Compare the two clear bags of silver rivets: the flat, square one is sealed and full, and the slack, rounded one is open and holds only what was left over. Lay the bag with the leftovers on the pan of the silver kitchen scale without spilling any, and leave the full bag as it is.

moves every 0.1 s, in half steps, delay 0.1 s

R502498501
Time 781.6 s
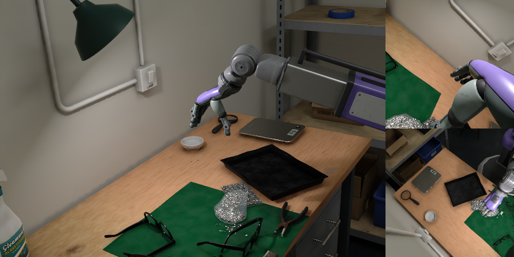C523 R502637567500600500418500557093t515490622i521603619m504605623r487605619l472601598e550593547

hold
Ri501500500r500493502l500498501
Ri502500500m501500500r500464501l501481507
Rm502500500r501442485l504457503
Rm502500500r503440464l509440482
Ri501500500r504462462l509452467
Rr503485473
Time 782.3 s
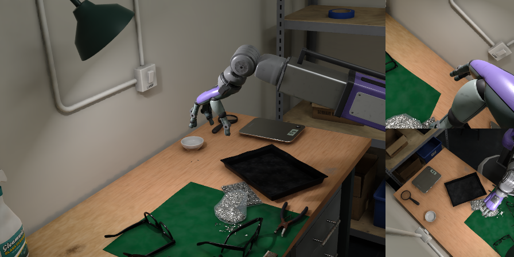C523 R502637567500600500418500557093t515490622i523603619m506605623r489547607l475558602e550593547

Rr501498490l502495487
Rr500499495l502499498
R508504495r500499497l501499498
R513516487500498500500
R518528478500494500500
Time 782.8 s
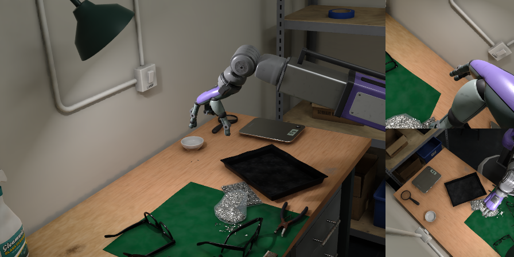C523 R502637567500600500418500557093t515490622i524603619m506605623r491532580l481533573e550594546

R520540475500490500500l501500499
R525552470500482500500r500500499l501500499
R526560469499476502500
R526568469499470502500
R523572469500468500500
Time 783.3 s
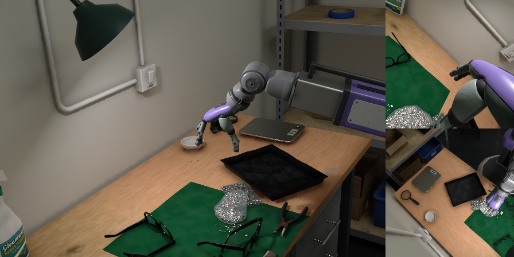C523 R507649560500600500411500546093t515490622i524603619m506605623r491532578l481532571e557604542

R522574471500470500500
R520574475498474499500
R517568480497480501500
R515560483
R512548488500496500500
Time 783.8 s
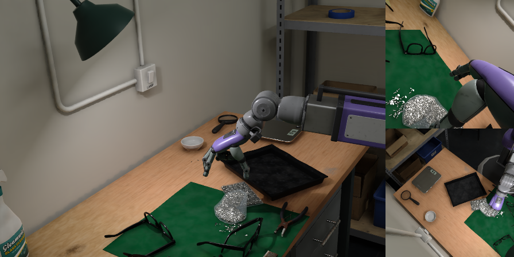C523 R512668553500600500403500523093t515490622i524603619m506605623r491532578l481532571e563620542

R510538492
R505524496
hold
hold
hold
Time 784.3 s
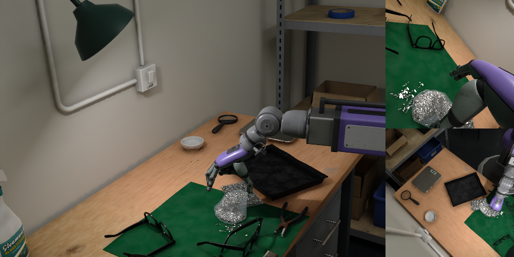C523 R513677551500600500402500522093t515490622i524603619m506605623r491532578l481532571e565627540

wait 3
R503496502
hold
hold
R503502499
R503514499
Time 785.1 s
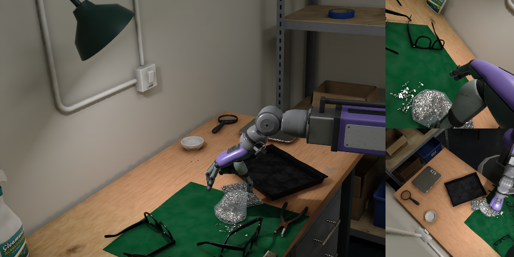C523 R513676551500600500402500522093t515490622i524603619m506605623r491532578l481532571e565627540

R503530499
R503542499
R503548499
R502548501
R503544502
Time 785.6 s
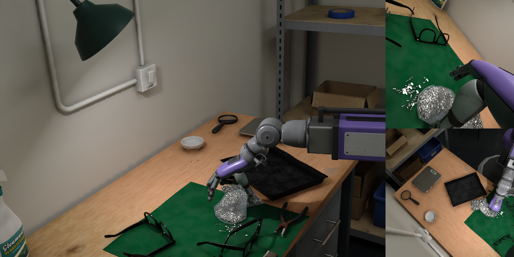C523 R514686550500600500402500522093t515490622i524603619m506605623r491532578l481532571e565633540

R503538502
R503532499
R500522500
R502516501
hold
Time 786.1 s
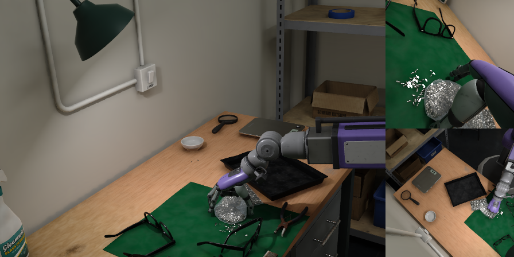C523 R514695550500600500402500522093t515490622i524603619m506605623r491532578l481532571e565641540

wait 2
Rt500504500i500497501m500497500
Rt500505500i500496501m500495500
Rt500505500m500495500
Rt500505500m500495500
Rt500505500m500495500
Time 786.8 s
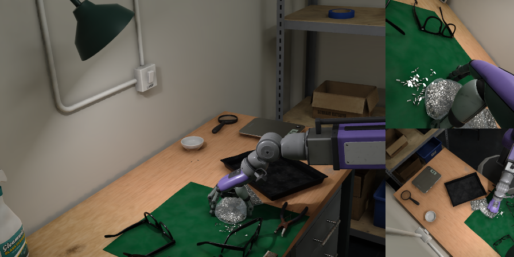C523 R514696550500600500402500522090t515495622i524600620m506601623r491532578l481532571e565642540

Rt500505500i500496501m500495500
Rt500505500i500493502m500495500
Rt500505500i500490502m500494500
Rt500505500i500490502
Rt500505500i500489501m500494500
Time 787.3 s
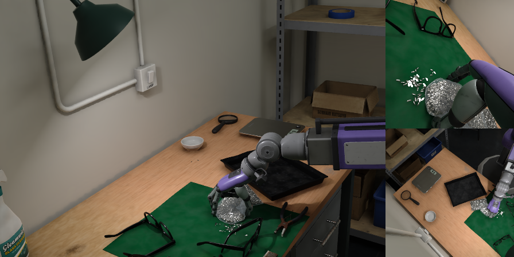C523 R514696550500600500402500522080t515500622i524593622m506597623r491532578l481532571e565642540

Rt500505500i500490500m500494500
Ri500493500m500494500
Rt500505500i500493500m500494500
Rt500505500i500491500
Rt500501500m500495500
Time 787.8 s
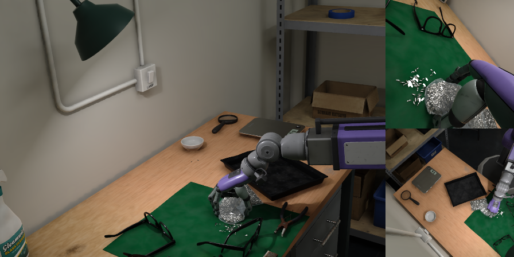C523 R514696550500600500402500522070t515503622i524584623m506592623r491532578l481532571e565642540

Rt500499500m500495500
Ri499499500m500495500
Rm500495500
Rm500495500
hold
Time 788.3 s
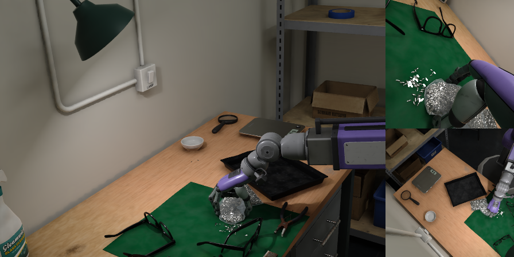C523 R514696550500600500402500522069t515501622i524582623m507589623r491532578l481532571e565642540

Rm500495500
hold
hold
Rm500495500
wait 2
Rt500510500i500494500r500500499l501500499
Rt501529497i499484499m499486498r500499496l501500497
R502496501t503546490i498475497m499476495l502499496
Rt504548486i498472495m499473493r500499496l502499496
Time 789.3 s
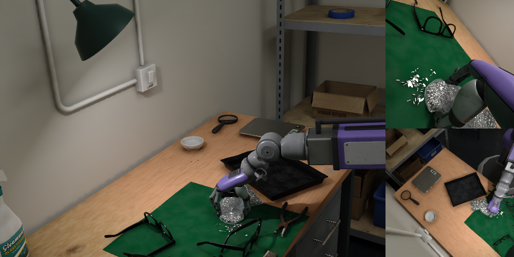C523 R514695550500600500402500522052t515513622i524576623m506583623r491531576l482532569e565642540

Rt504538485i498475494m499476493r500499496l502500496
Rt503524489i498481494m499483494r500499496l502499496
Rt502514493i498486495m499488496r500499496l501499496
R503494499499502502500t502516492i498485495m500487495r500499496l501499496
R503488499t502518490i498481494m500486495r500499496l501500497
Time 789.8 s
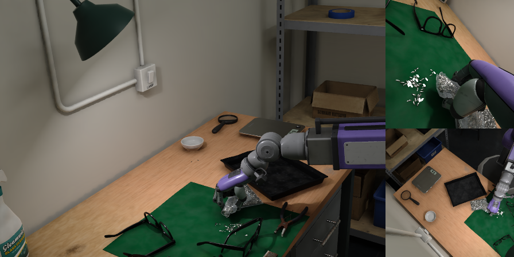C523 R514695550500600500402500522001t517544615i522558620m505561619r492530571l483530562e565642540

R502480501495500501500i498480493m500486494r500499496l501500497
R502472504490500501500t502520489i496479492m499485494r500499496
R503464507485500502500t503522488i495478491m498483493r500500496l500501498
R504460509478500506500t505522487i499475489m498483492r500500496
R504456512473500507500t505524486i496474489m498482491
